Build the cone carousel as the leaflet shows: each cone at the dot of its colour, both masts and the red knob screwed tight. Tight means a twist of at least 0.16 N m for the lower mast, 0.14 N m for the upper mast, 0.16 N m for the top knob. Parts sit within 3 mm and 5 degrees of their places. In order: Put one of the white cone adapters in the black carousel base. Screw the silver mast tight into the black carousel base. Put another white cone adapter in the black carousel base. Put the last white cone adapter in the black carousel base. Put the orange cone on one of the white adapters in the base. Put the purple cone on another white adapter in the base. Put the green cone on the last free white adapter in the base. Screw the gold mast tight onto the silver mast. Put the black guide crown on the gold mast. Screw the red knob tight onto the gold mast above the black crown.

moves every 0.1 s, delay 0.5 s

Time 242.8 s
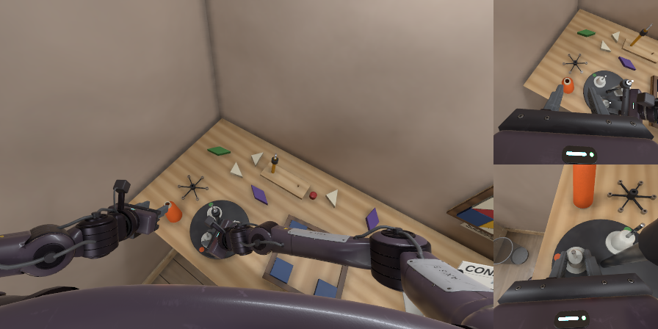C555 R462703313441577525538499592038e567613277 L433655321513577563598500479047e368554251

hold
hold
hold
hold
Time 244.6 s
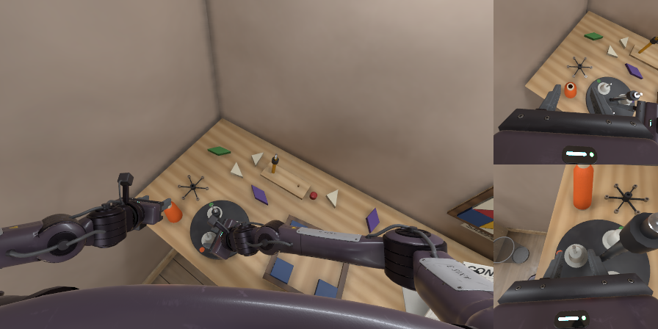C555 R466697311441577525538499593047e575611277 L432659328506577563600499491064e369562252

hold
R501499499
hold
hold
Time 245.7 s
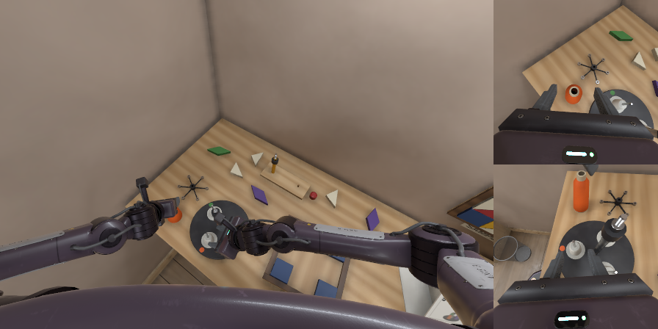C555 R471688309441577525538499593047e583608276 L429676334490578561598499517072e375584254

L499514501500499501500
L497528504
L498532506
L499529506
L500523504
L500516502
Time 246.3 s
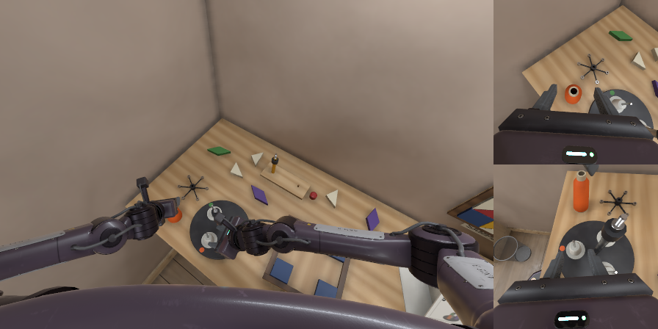C555 R471688309441577525538499593047e583608276 L430677335490578561598499517072e375584254

L500508500
hold
hold
L501499499500500500460
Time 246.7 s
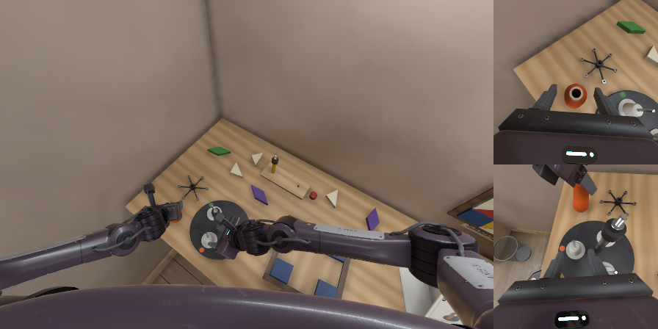C555 R471688309441577525538499593047e583608276 L429691338489578561598500518072e380592256

L501499499500500500460
L501499499500500500460
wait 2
L501499499500500501460
L501499499500500501460
L501499499500500500490
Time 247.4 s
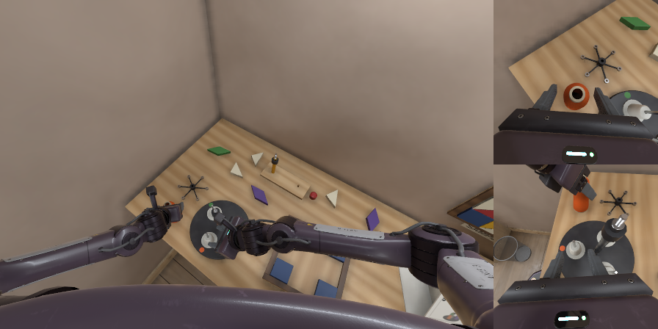C555 R471688309441577525538499593047e583608276 L428694338489578561598500518072e382595256

L501498499500500500490
L501492499501500500490
L501484499
L501478499500500500500
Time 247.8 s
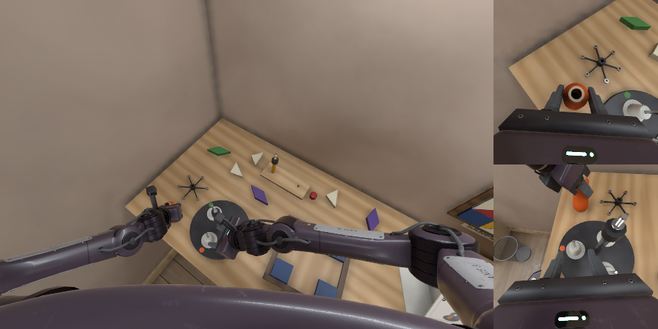C555 R471688309441577525538499593047e583608276 L428694338489578561598500518045e382595256

L501477499
L501485499
hold
L501498499
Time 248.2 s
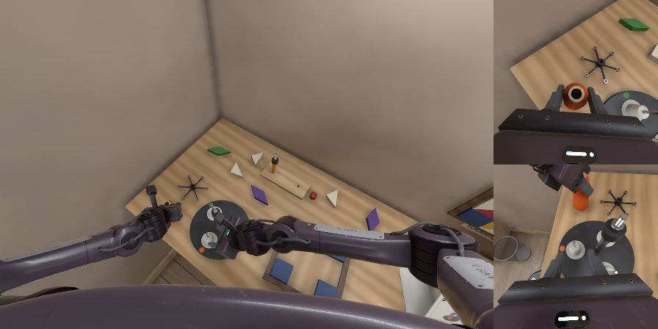C555 R471688309441577525538499593047e583608276 L428692338489578561598500518045e382595256

hold
hold
hold
R508494491 L506492497500504500500
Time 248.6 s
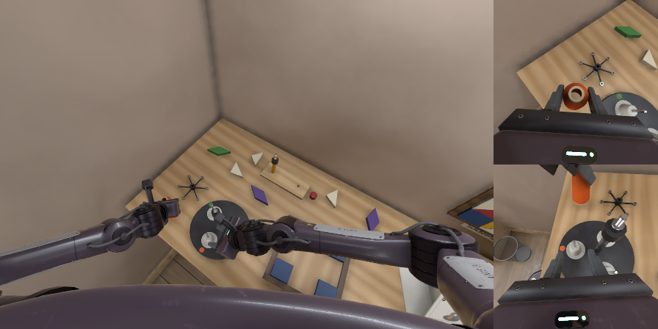C555 R471688309441577525538499593047e583608276 L429685338489578561598500518045e379590256

R516486484 L512484495500509500500
R522476479 L520477491500513500500
R526467476 L526473487500516500500
R526463475 L530474485500518500500
R524463476 L532478483500518500500
R522465478 L533481481500518500500
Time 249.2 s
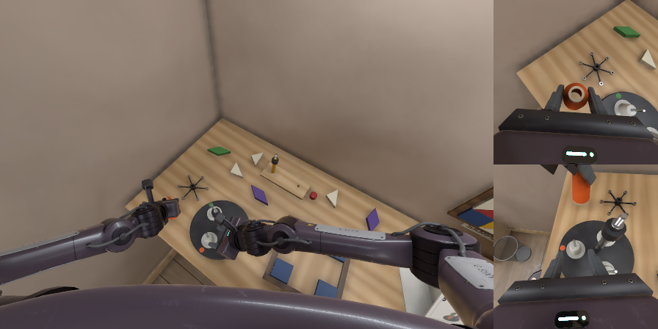C555 R472687308441577525538499593047e585607275 L430684338490578561599500516045e378589255

R520468481 L534484478500518500500
R516475484 L535487476500518499500
R512483486 L533492475500518499500
R507492491 L530499476500517500500
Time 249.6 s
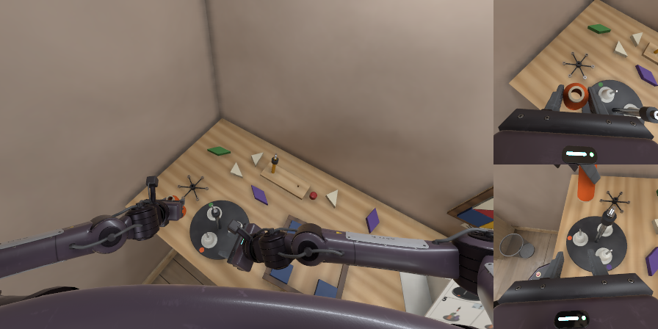C555 R482674299441577525538499592047e598601271 L439673333504579562600500493045e374582255

L525505478500514500500
L518509483500511500500
L510511489500508500500
L505506494
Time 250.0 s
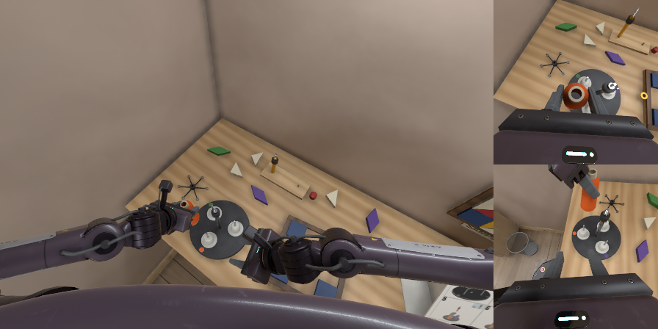C555 R491661291441577525538499592047e609593266 L454666325521578558594500466045e373579255

L501502497500502500500
hold
hold
hold
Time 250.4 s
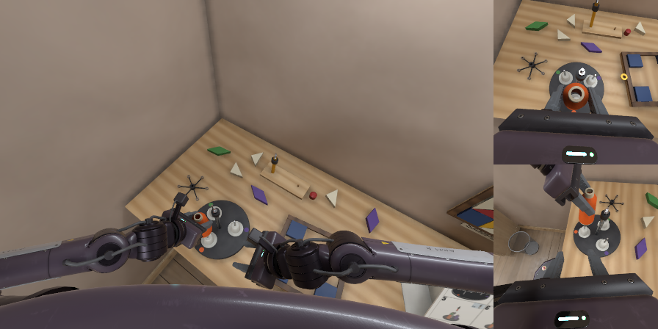C555 R492659289441577525538499593047e611592265 L465668316533579552584500446045e374582255

L500502500
L501512499
L502523499
L501530499
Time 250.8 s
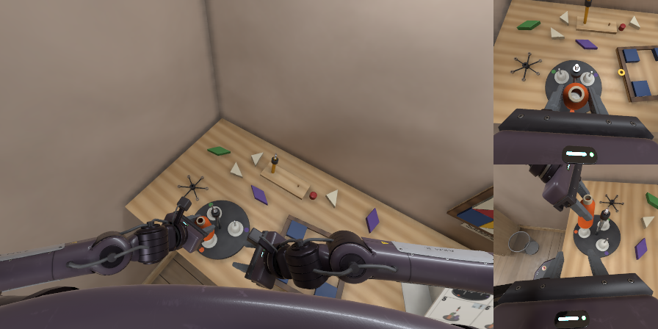C555 R492659289441577525538499593047e611592264 L466670314536579550582500442045e374583255

L500531499
L500527498
L500521499
L500514499
L500509499
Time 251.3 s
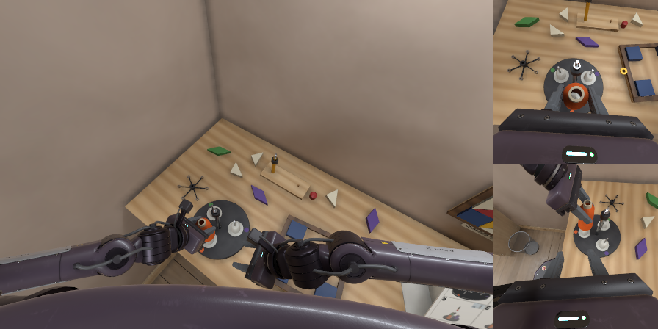C555 R492659289441577525538499593047e611592264 L466675315536579550582500443045e376586255

L500504499
hold
hold
L499500499
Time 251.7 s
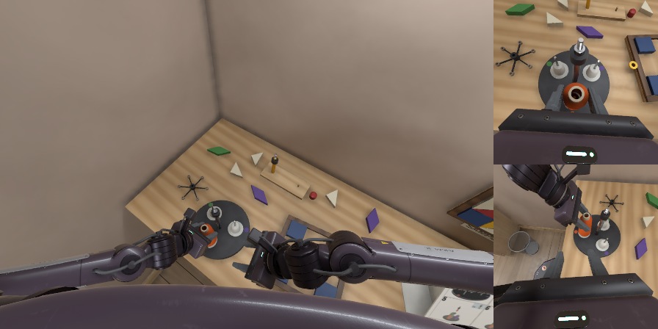C555 R492659289441577525538499593047e611592264 L466688315536579550582500443045e380593254

L498500498500499500515
L498500498500499500514
hold
hold
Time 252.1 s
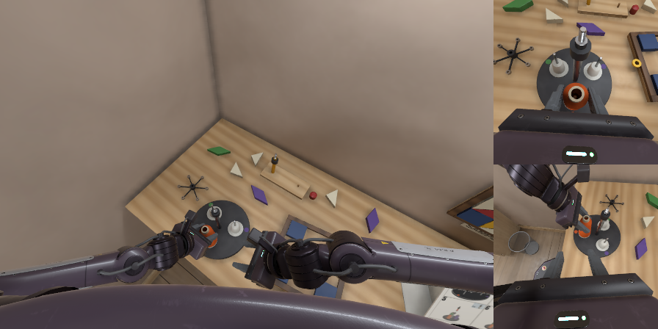C555 R492659289441577525538499593047e611592265 L466690315536578551582500443045e381594255

hold
hold
hold
hold
L498489495
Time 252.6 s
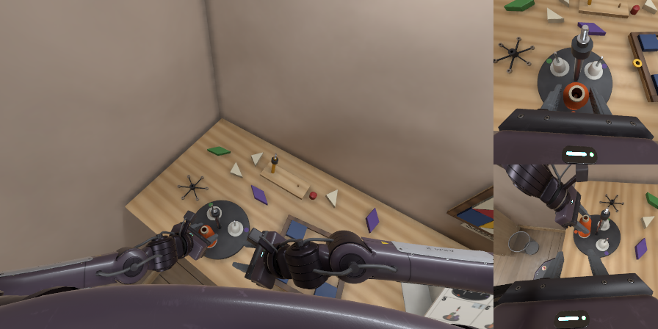C555 R492659289441577525538499593047e611592264 L465690315536578551582499443060e381594254

L494478490
L490470486
L489466484
L490470486
L493478489
L497488494
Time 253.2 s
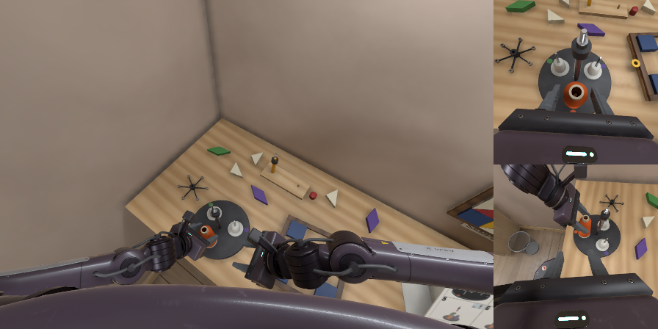C555 R492659289441577525538499593047e611592264 L465687313536578551582499443059e380593254

hold
hold
hold
hold
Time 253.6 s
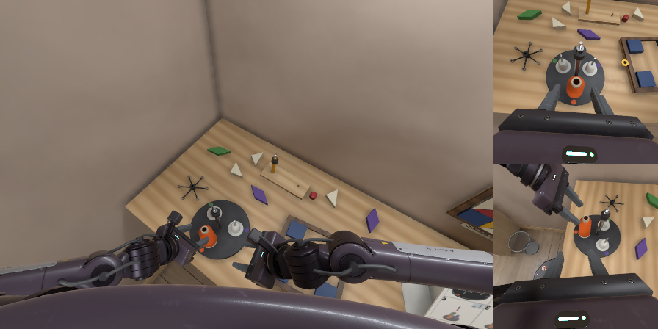C555 R493659289441577525538499593047e611592265 L460674307536579551582499443059e373580252

hold
L500499499
hold
L500500499
hold
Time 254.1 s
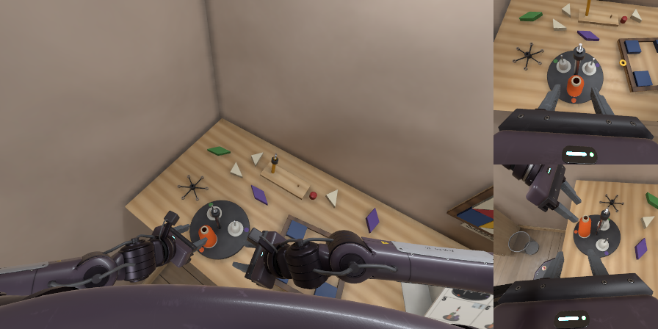C555 R493659289441577525538499593047e611592264 L460672307536578551582499443059e372577251

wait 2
B500498499
B498494497
B496487493
B494479488
B492472485
B490466482
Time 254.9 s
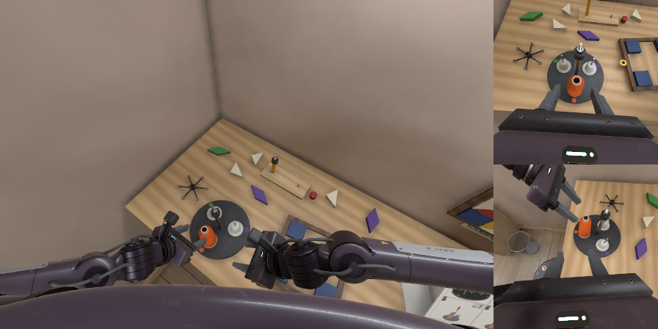C555 R493659289441577525538499593047e611592265 L460673307536578551582499443059e372577251

B488461478
B487455475
B485450472
B484446470
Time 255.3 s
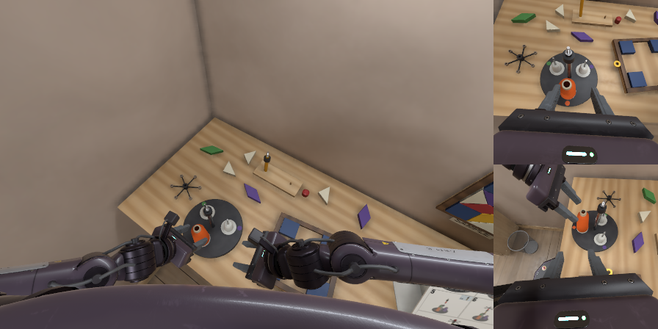C555 R494659288441577525538499593047e611592265 L461673306536578551582499443059e372577251

B482443468
B481439466
B480436464
B480435464
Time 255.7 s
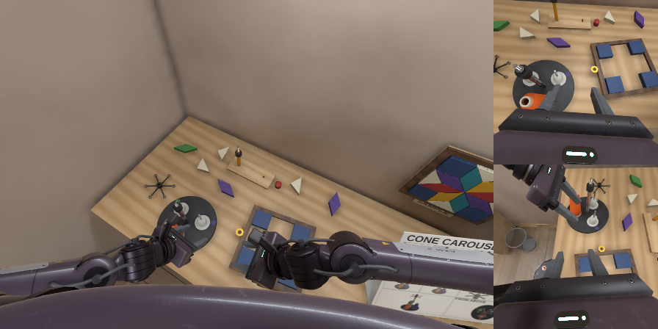C555 R493659288441577525538499593047e608592266 L460673306536578551582499443059e369577251

B480434464
B479433463
L500499499 B479434463
B480436464
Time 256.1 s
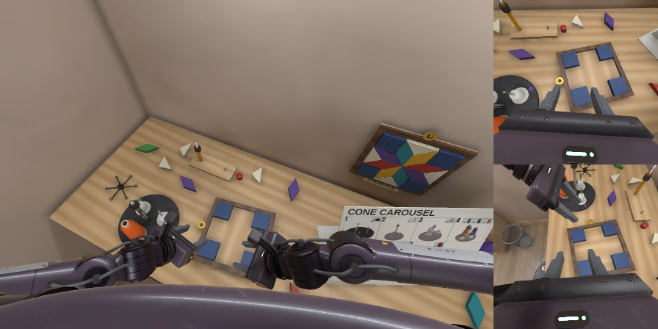C555 R493659288441577525538499593047e607592267 L460673306536578551582499443059e368577250

B481438465
B481440466
B483444468
B484447471
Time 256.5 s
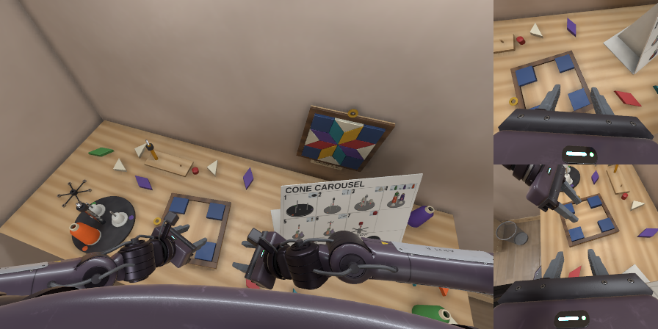C555 R492659288441577525538499593047e606592267 L459673306536579551582499443059e368577250

B486452474
B487457476
B489463479
B491469483
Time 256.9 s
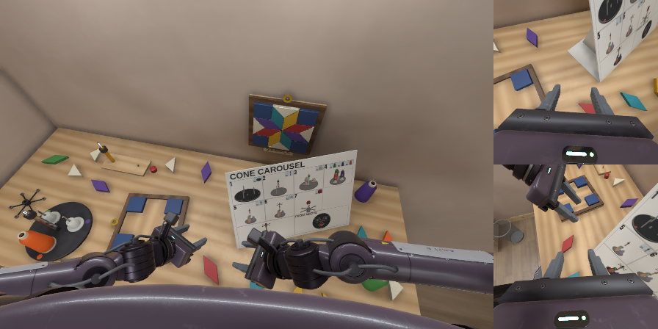C555 R492659289441577525538499593047e606592267 L459672306535579551582500443059e368577251

B493475486
B495482490
B497489494
B499495498
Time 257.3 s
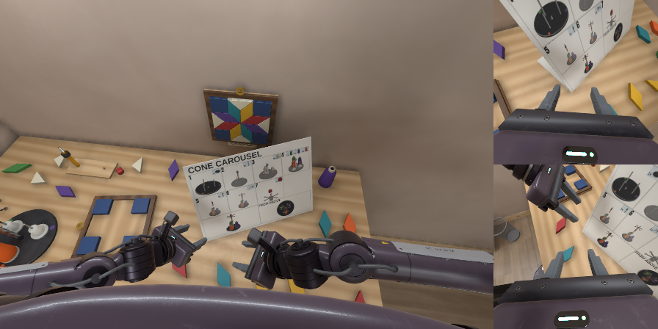C555 R492659289441576525538499593047e607592266 L459672307535579551582500443059e368577251

hold
hold
hold
hold
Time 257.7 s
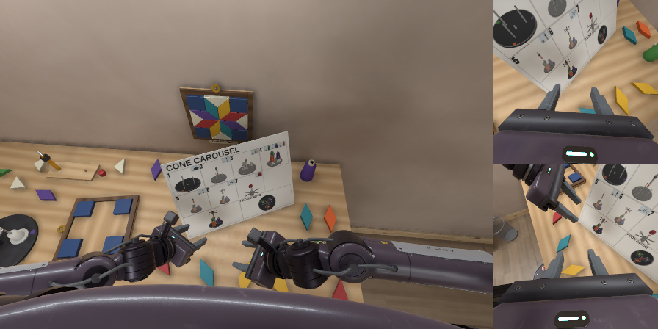C555 R492659289441576525538499593047e610592265 L459672307535579551582500443059e371577252

hold
hold
hold
hold
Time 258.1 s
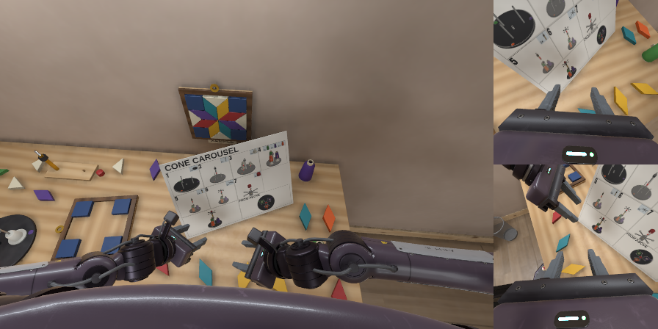C555 R493659289441577525538499593047e611592264 L460673307536578551582499443059e372577251

R505496511500503500525
R511492525500507500500
R518491538501510501500
R524490545501512501500
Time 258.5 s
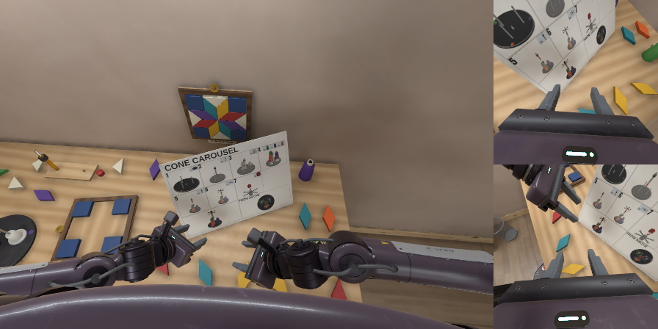C555 R492659289441577525538499593047e610592265 L459672307536578551582499443059e372577251

R527491548500512501500
R528493549500513501500
R529495548501513500500
R530495547501513500500
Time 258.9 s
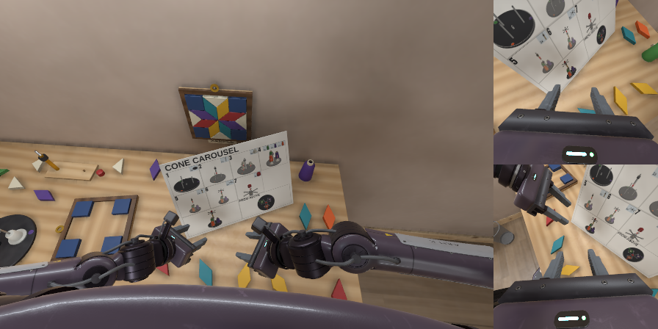C555 R495657294442577528543499590047e612590265 L460673307536578551582499443059e372577251

R532497547501513501500
R533499547501513501500
R534502545500513500500
R533504543500513500500
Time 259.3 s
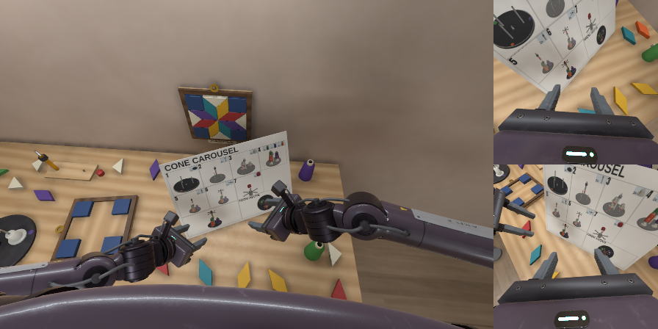C555 R507653318448576540561500579072e614585265 L459672307536578551582499443059e372577251

R533505543501513501500
R533507543501513501500e495499510
R534509542501513500500e493501511
R534512540501513500500
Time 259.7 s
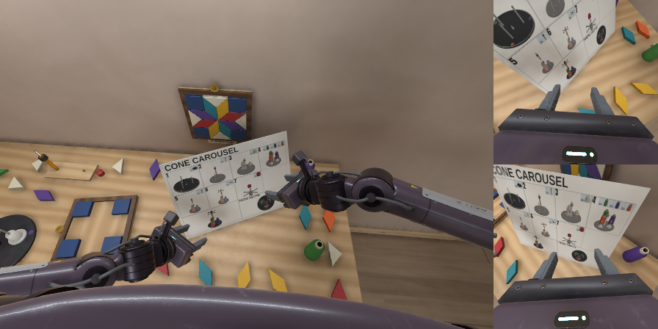C555 R521653340456575550575500566072e615583266 L459672306536578551582499443059e372577251

R535518537501513500500
R536522534501513500500
R534527528501512500500
R530531521502512500500
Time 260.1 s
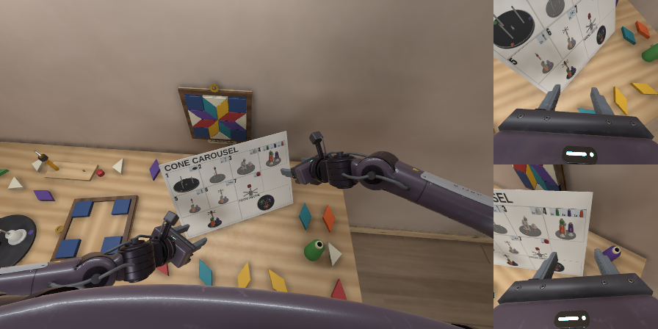C555 R535656359466574558587500550072e614582269 L459672306536578551582499443059e372577251

R522530510501510500500
R514524502501507500500
R507513498
R502504498
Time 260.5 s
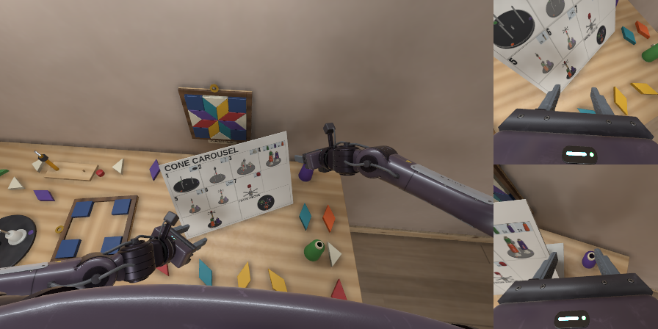C555 R548663374477574563594500534072e609586273 L459673306536578551582499443059e372577251

hold
hold
hold
hold
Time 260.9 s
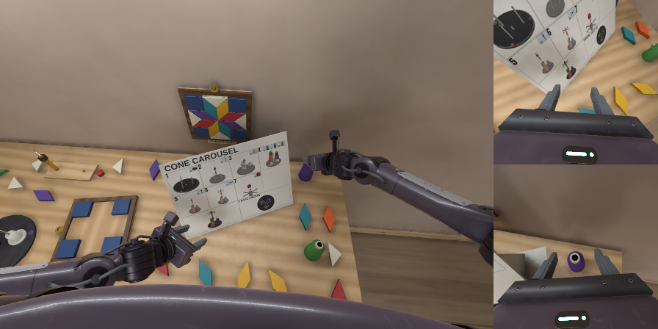C555 R559677380486573567598500520072e604591274 L459673306536578551582499443059e372577251

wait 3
R496513502500501500500
R494527505
R494532506
R497528507
R499522505
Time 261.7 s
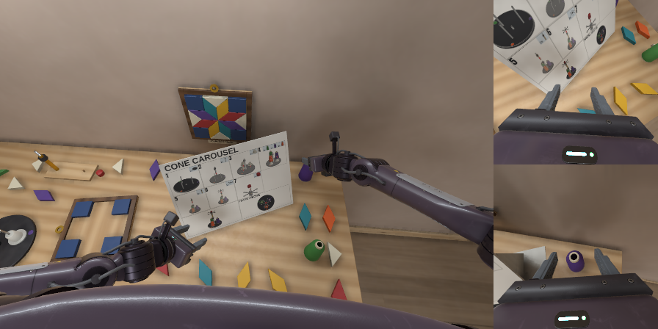C555 R559677381486573567598500520072e604592275 L459673306536578551582499443059e372577251

R500515502
R501508500
hold
hold
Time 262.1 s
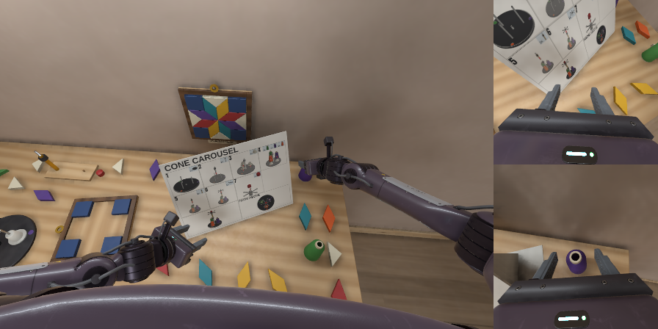C555 R557687383487573567598500519072e597596278 L459673306536578551582499443059e372577251

R501499499500500500460
R501499499500500500460
R500499499500500500460
hold
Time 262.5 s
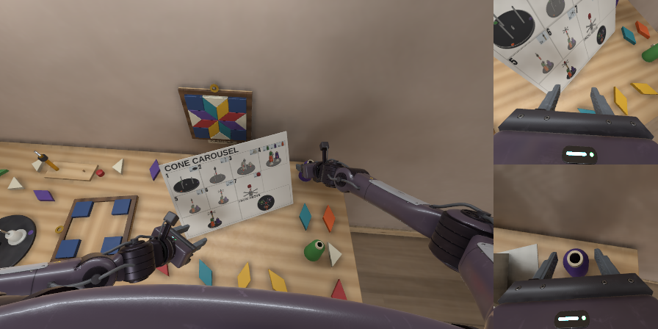C555 R557694385487573567598500519072e590599280 L459673306536578551582499443059e372577251

hold
R500499499500500500460
R500499499500500500460
R501499499500500500490
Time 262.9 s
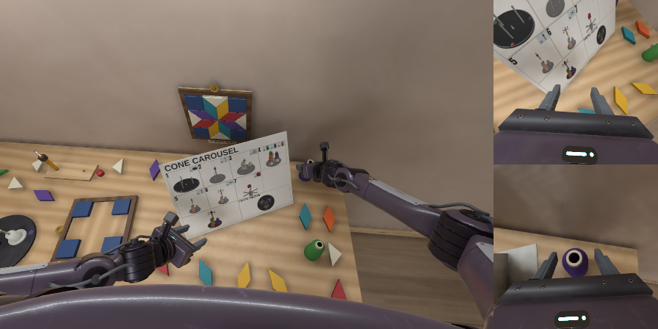C555 R557694385487573567598500519072e590599280 L459673306536578551582499443059e372577251

R501497499500500500490
R500491499500500500490
R500484499
R500478499
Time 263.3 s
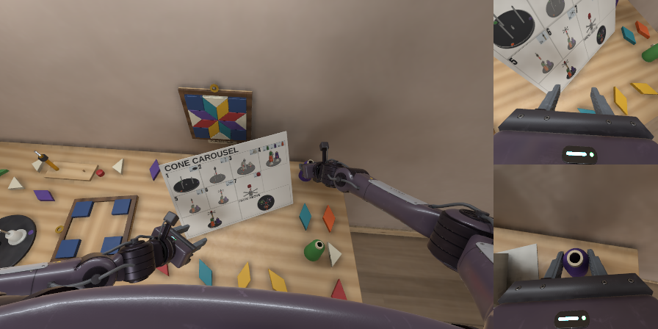C555 R557694385487573567598500519044e590599280 L459673306536578551582499443059e372577251

R499475499
R499483500
hold
hold
hold
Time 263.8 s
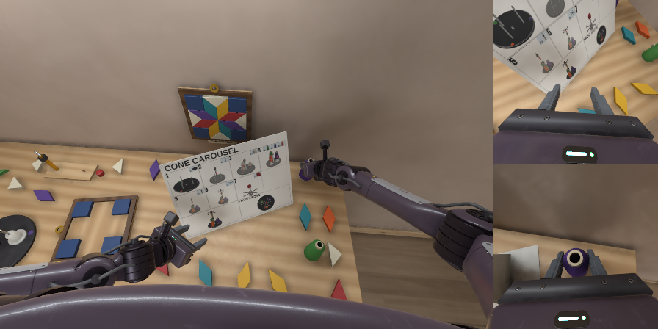C555 R557691385487573567598500519044e593598279 L459673306536578551582499443059e372577251

R500498499
L507499500500501500513
L520499503500503500500
L534498506501505500500
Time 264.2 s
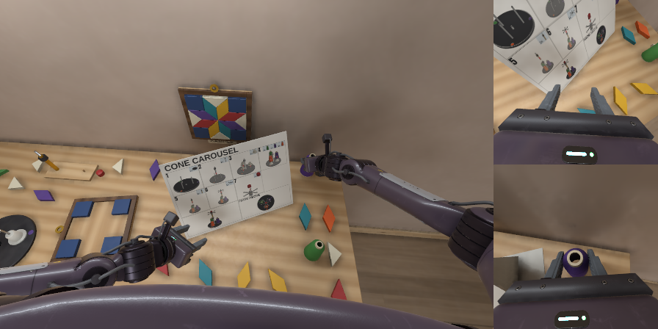C555 R556685385487573567598500519044e596595279 L459673306536578551582499443059e372577251

L546496507501507500500
L553495505501508499500
L556495502501508499500
L557496500501509500500
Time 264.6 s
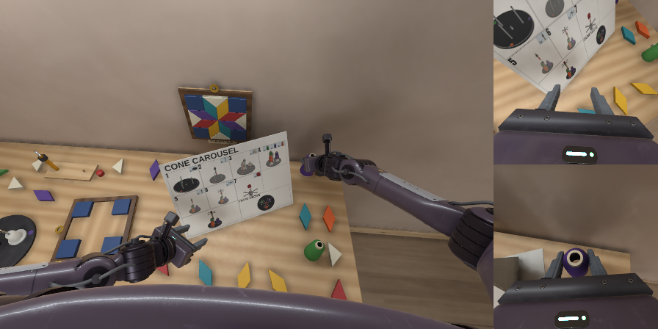C555 R556685385487573567598500519044e596595279 L461673306536578550582499443059e372578251

R500499498 L557495500500509500500
L557495499500508499500
L557495497501508499500
L556497494501509499500
